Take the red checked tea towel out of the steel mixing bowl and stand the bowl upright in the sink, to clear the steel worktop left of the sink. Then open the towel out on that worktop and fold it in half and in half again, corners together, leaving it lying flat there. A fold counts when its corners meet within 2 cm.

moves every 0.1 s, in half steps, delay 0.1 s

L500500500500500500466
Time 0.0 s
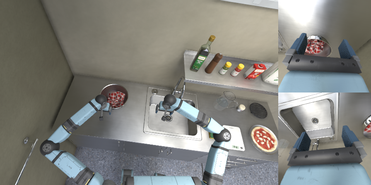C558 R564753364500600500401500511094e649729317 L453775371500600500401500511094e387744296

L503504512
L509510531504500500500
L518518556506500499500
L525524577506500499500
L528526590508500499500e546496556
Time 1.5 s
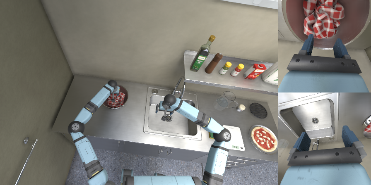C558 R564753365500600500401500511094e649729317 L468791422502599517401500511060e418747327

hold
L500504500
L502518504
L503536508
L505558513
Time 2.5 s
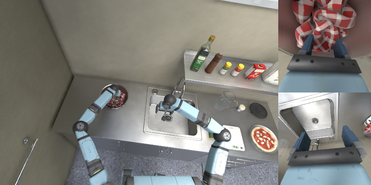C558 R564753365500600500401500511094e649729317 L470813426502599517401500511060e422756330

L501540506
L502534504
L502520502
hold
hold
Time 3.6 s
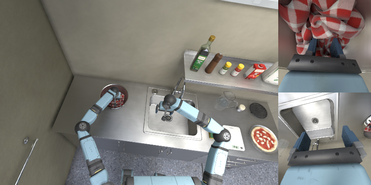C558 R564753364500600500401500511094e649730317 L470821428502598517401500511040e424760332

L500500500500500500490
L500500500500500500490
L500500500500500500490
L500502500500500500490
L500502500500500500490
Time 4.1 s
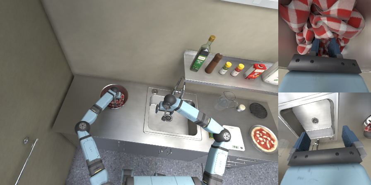C558 R564753364500600500401500511094e649730317 L470821428502598517401500511020e424760332

L500500500500500500490
L500500500500500500490
L500500500500500500490
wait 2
L500502500500500500494
L500502500500500500494
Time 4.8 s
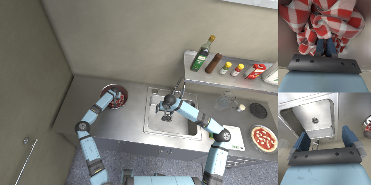C558 R564753364500600500401500511094e649730317 L470821427502598517401500511011e424760331

hold
hold
hold
L498500502500500500490
hold
L500500500
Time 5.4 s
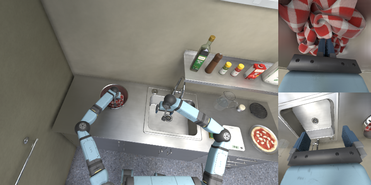C558 R564753364500600500401500511094e649730317 L470821428502598518401500511004e424760331

hold
hold
L500480500
L500454500
L500426500
L500408500e498456496
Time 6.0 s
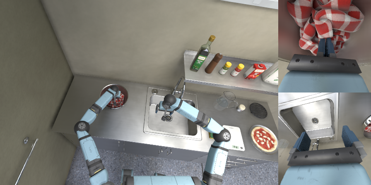C558 R564753365500600500401500511094e649730317 L470815428502598518401500511004e423759331

L502398500e502448496
L502396498
L502394498508500499500
L504394498516500498500
L505394494523500497500e476456477
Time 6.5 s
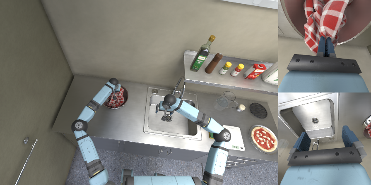C558 R564753365500600500401500511094e649729317 L470783427502597524401500511004e421745328

L507394495525500497500e477456475
L507394495525500497500e480462478
L507394495525500497500e484466480
L505394494525500497500e486464478
L507392495525500497500e490460479
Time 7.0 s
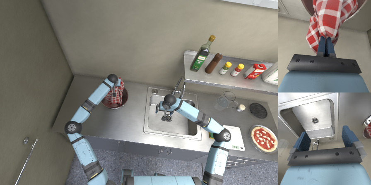C558 R564753365500600500401500511094e649729317 L472757426505590544401500511004e417736323

L509392493525500497500
L507392493525500497500
L505396494525500497500
L507394495527500497500e500466484
L511394493527502497500e502462484
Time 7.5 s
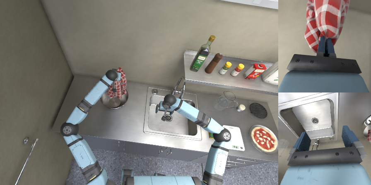C558 R564753365500600500401500511094e649729317 L474724424507575566401500511004e415724318

R502500498502500500460 L515392488527502497500e504466486
R504504498506496503460 L526396483528500497500e505470489
R506506499512490503460 L536406480528500497500e509470489
R510510497519486506471 L549420475525502497500e511472491
R515514496525482507500 L556434470519506496500e513476495
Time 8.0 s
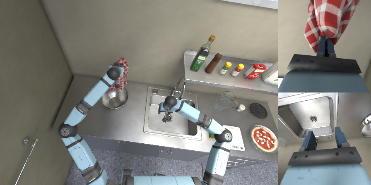C558 R565754364498600507400498506050e651730316 L481699420509558581401500512004e417717315

R517516496529480507500 L562446467517508496500e512480497
R515514496529478509500 L566456465514508498500e514482498
R515514496529478509500 L570464466514508498500e516482500
R515514496529480509500 L573470464514508498500e516484500
R515514496529480507500 L575474462514508498500e520484502
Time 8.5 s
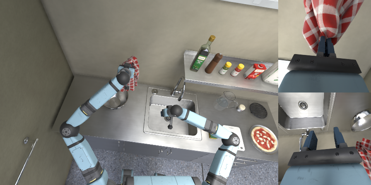C558 R569758363486594532402491485050e665734311 L499686411517545588402501518004e421711314

R515514496529478507500 L575474462513508495500e522482502
R515514494529478509500 L575474462513506495500
R515514494527480509500 L575474462514506498500
R515514494527480509500 L575474462514508498500
R513514493529478509500 L571476464512508497500e530480501
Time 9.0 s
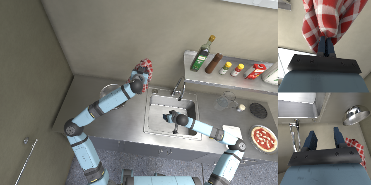C558 R573762362471580552408490463050e678742305 L520679400523533592403500525004e427706315

R513512493529478507500 L558480470510506497500e526480499
R513512491529480507500 L543484477508504499500
R513512491529480509500 L521492488
R513512493525480509500
R511510495521484506500
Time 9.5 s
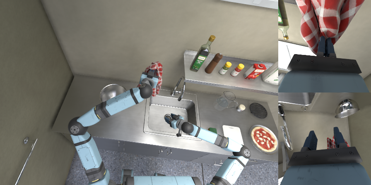C558 R577766359451559565419497442050e692754294 L531675394527526593404500528004e434702315

R506506497516490504500 L498500500
R502502496
hold
R500500500500500500500
hold
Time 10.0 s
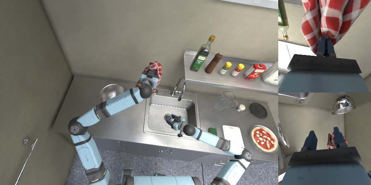C558 R578767359447553566422500438050e695757292 L531675394527526593404500528004e434702315

hold
hold
hold
hold
hold
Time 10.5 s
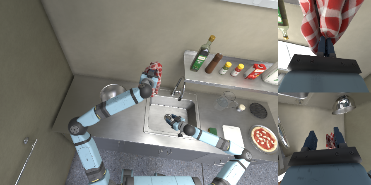C558 R578767359447553566422500438050e695757292 L531675394527526593404500528004e434702315

hold
hold
hold
hold
hold
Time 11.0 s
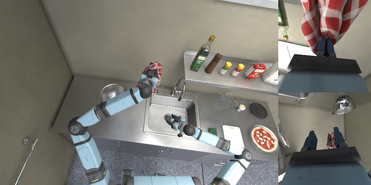C558 R578767359447553566422500438050e695757292 L531675394527526593404500528004e434702315

hold
hold
hold
hold
hold
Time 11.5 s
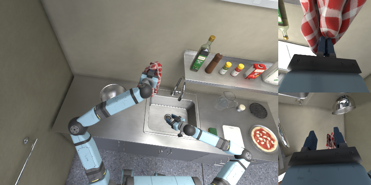C558 R578767359447553566422500438050e695757292 L531675394527526593404500528004e434702315

hold
hold
hold
hold
hold
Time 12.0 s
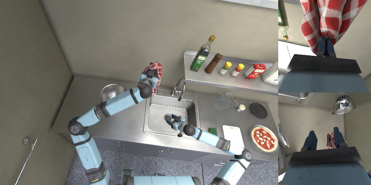C558 R578767359447553566422500438050e695757292 L531675394527526593404500528004e434702315

hold
hold
hold
hold
hold
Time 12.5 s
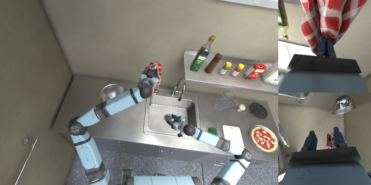C558 R578767359447553566422500438050e695757292 L531675394527526593404500528004e434702315

hold
R488498515506498505500
R474498533511496509500
R462496552515496514500
R452492565520496518500
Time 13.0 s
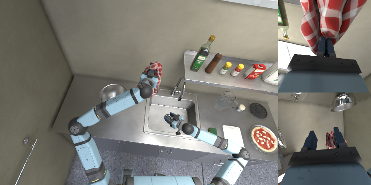C558 R574766364444547568423500436050e693759294 L531675394527526593404500528004e434702315

R446492570524494521500
R444492572524494521500
R446492570524496521500
R450490565522496519500
R462492552519496514500
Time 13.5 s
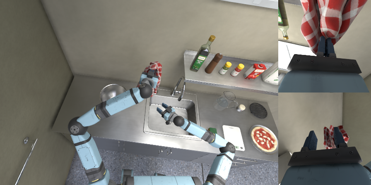C558 R558764385433518572427500432050e677774307 L531675394527526593404500528004e434702315

R474494535513498512500
R488498517507498507500
hold
hold
hold
R500500500
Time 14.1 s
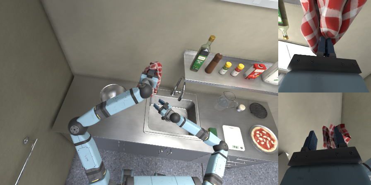C558 R555763390431510572428500431050e673779309 L531675394527526593404500528004e434702315

hold
hold
R487502509500494500482
R472506519500484500500
R456508529498474500500
R448510534498468500500
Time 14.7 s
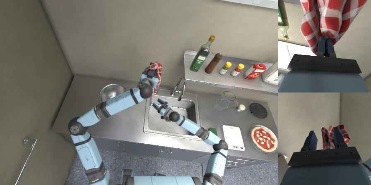C558 R550764392425510566434500425035e669770313 L531675394527526593404500528004e434702315

R448508536500468500500
R454506537502470500500e419330521
R466502530500476500500e422386515
R475504521498482498500e438438511
R487504511e465472506
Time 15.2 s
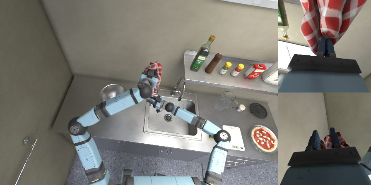C558 R538766401410510543456500410032e651736318 L531675394527526593404500528004e434702315

R496502504500498500500
hold
hold
hold
hold
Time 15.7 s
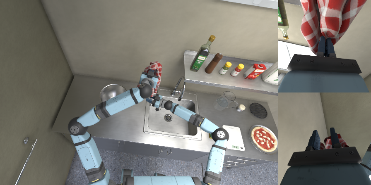C558 R537766402409510541459500409032e650735318 L531675394527526593404500528004e434702315

hold
hold
R488494503500494500500
R477490507502486500500
R469486511502482502500
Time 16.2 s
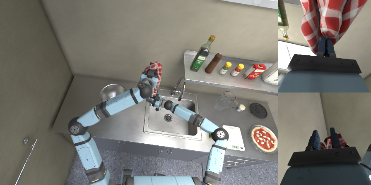C558 R535766403408510538462500408032e646733319 L531675394527526593404500528004e434702315

R467482510500482502500
R473476509500486500500
R481468508500492500500
R488466503
R494468501
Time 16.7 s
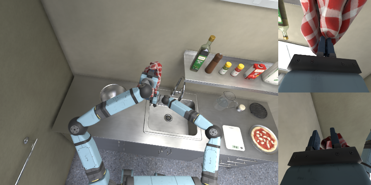C558 R528760405404509527473500404032e636728320 L531675394527526593404500528004e434702315

R498480502
hold
hold
R500500500500500502490
R500500500500500502490
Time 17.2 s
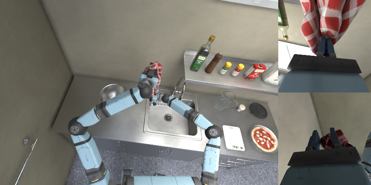C558 R527756406404509527473500404032e634726319 L531675394527526593404500528004e434702315

R500500500500500500490
R500500500500500500490
R500500500500500500490
R500500500500500500492
R500500500500500500494
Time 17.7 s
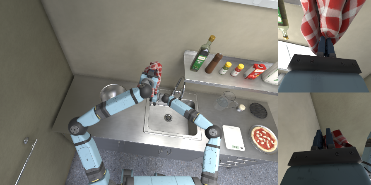C558 R527756406404509527473500404006e635726320 L531675394527526593404500528004e434702315

hold
R500500498500500500495
hold
hold
hold
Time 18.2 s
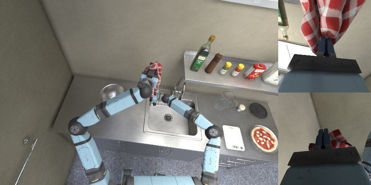C558 R528756406404509527473500404002e635726320 L531675394527526593404500528004e434702315

hold
hold
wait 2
R513498495500508498500 L500508500
R527496489500516498500 L500518498
R544494481500524500500 L502522496
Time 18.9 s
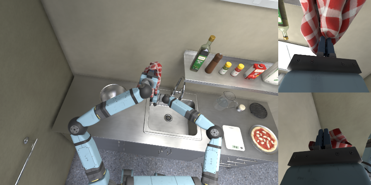C558 R529756405405509531469500405002e636726319 L531676394527526593404500528004e434703316

R555494474500530500500 L502522496
R562494471500534500500 L502524496500502500500
R562492471498534500500 L503528494e488506499
R564484469498534498500 L501532494496502502500
R568470467498534498500 L501536492496504502500
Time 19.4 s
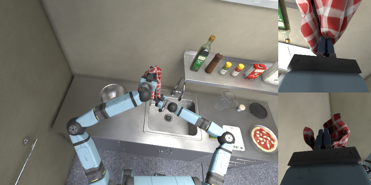C558 R546753396420511560440500420002e667749314 L531684392528527592404500529004e430706316

R571450464498530498500 L501536492496504502500
R565434457498526498500 L501534490494504501500
R559426454496524498500 L501524488492508503500
R557424456496524498500 L504518486489510505500
R557424456496522498500 L504518486489510505500
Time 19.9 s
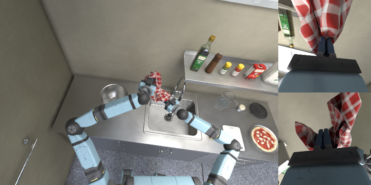C558 R563738386437514576423499436002e678754307 L532692390532533589406500534004e428709317

R557424456494522497500 L506518487489508505500
R555422456494522495500 L508510485487508505500e498494496
R555422456496522496500 L508502481487508505500
R553418456496522498500 L509496477489508505500
R547414459494520497500e514438463 L511494477489508505500
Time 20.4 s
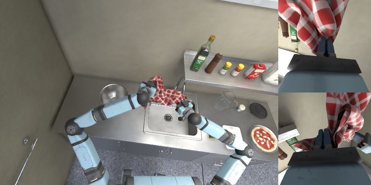C558 R581714372456519588410500455002e688738294 L534695385538545581409500542004e428708316

R535412462496512498500 L513492477487508505500
R524406462496506498500 L511488475487506507500
R520404464 L513480473489506507500
R516402464496502500500 L515474472491504505500
R514402465 L518472470491504505500
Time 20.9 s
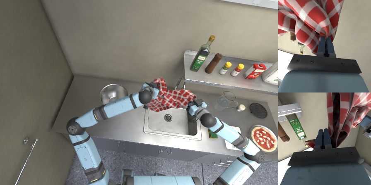C558 R588691363462523590408500461002e689726288 L537691379539555574412500547004e431705316

R512400465498502498500 L516470470489504505500
R514400465498504498500 L515470472489504505500
R516402466496504500500e480446480 L515472474491502505500e523474491
R514402465496502500500 L515472474491502505500e523474489
R514400465498502498500 L515472474491504505500
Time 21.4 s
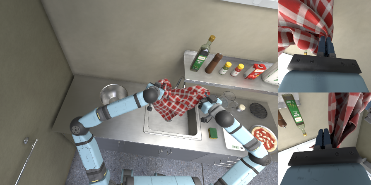C558 R592661352464527589407500463002e683709283 L542682370538564567413500550004e438698314

R514402465498502498500 L515476476493504505500
R514404467498502500500 L510478479494502503500
R514404467498504500500 L508480483494502503500
R514410467498504500500 L508486485496502504500
R509430473498502500500 L505488489496502502500
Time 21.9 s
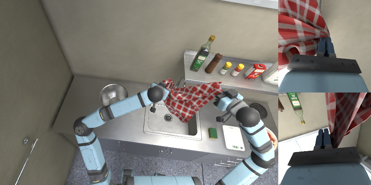C558 R596634343466530589406500465002e674695278 L545677364537569562414500552004e444694313

R508450481 L507488489496502502540
R512462487 L505494494498500502540
R514468485 L500500500500500502540
R514468481500500500500 L479508506500500500540
R512468481 L456514511500500500528
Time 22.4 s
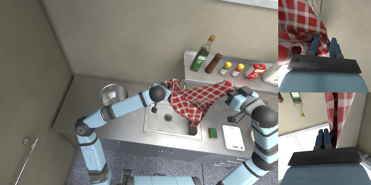C558 R599624339466530589406500465002e670691276 L546675363537571560415500552043e445693312

R508468483 L430524518e440524495
R510474487 L413532524e424532491
R507484493 L404538527e420542493
L406544528e422548491
L408550530498498500500e429548490
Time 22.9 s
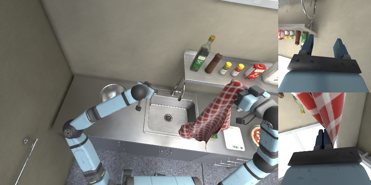C558 R602618335467530589406500465002e668687274 L524683369537571560415500552060e428701311

L412556532494494499500e435548489
L416562531488490499500e447544490
L422568531482486500500e455542491
L428572534480484500500e460540494
L432578535480484498500e464540494
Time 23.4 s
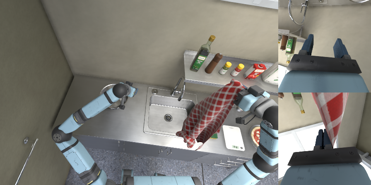C558 R601618335467530589406500465002e668687274 L499703378532577555410507543060e409716308

L432578535480484498500e467540492
L430578534482484500500e469538492
L432578533482484500500e471538493
L434578533482484498500e475536493
L434578535480484498500e479534494
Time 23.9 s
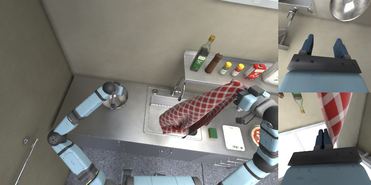C558 R601618335467530589406500465002e668687274 L480725388526586544405515527060e401727306

L432578533480484498500
L432578533482482498500
L432576533482484500500
L432576535482484500500
L434578535482484498500e492522499
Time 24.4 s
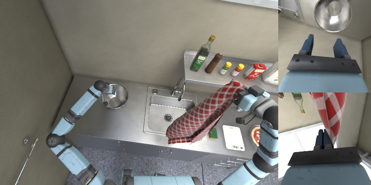C558 R601618335467530589406500465002e668687274 L461746397521592532402520508060e396737305

L434578533482484498500
L432576533482484500500
L432578533480484500500
L436580533482484498500
L444582536482484498500e512520519
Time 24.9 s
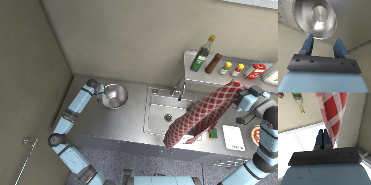C558 R601618335467530589406500465002e668687274 L444766405520596519403521491060e396742307

L452586537482484498500e519518526
L467588539490490501500
L482586538
L494570532
L500550522
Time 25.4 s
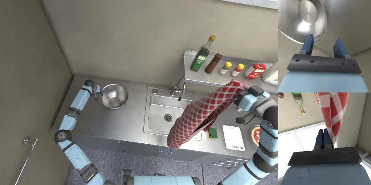C558 R601618335467531589406500465002e668687274 L434791416519598511404521480060e401751314

L501524510
hold
hold
hold
hold
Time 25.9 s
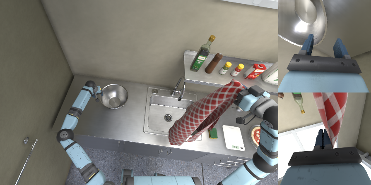C558 R602618335467530589406500465002e668687274 L434794418519598511404521481060e402752315

hold
hold
hold
L504516502
L506532505
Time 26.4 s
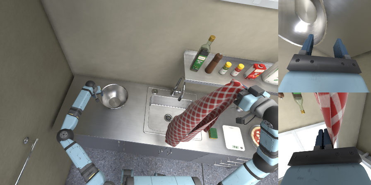C558 R602618335467530589406500465002e668687274 L435795418519598511404521481060e402753316

L508542505e504512504
L509546505e505510507
L510548503
L509546505
L508540505
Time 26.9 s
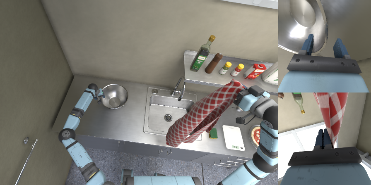C558 R602618335467530589406500465002e668687274 L437808419519598511404521481060e404757317

L508534505
L504518502
hold
hold
L500500500500500500460
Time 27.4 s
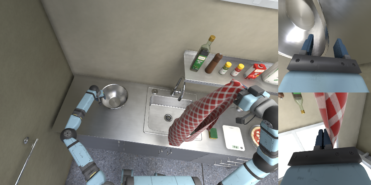C558 R602618335467530589406500465002e668687274 L438812420519598511404521481060e404759318

L500500500500500500460
L502500500500500500460
L500500500500500500460
L500500500500500500472
hold
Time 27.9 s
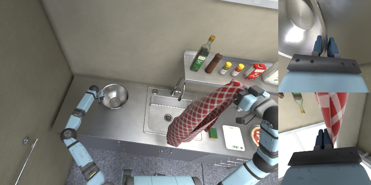C558 R602618335467530589406500465002e668687274 L438813420519598511404520480016e404759318

hold
L500496500500500498500
hold
hold
hold
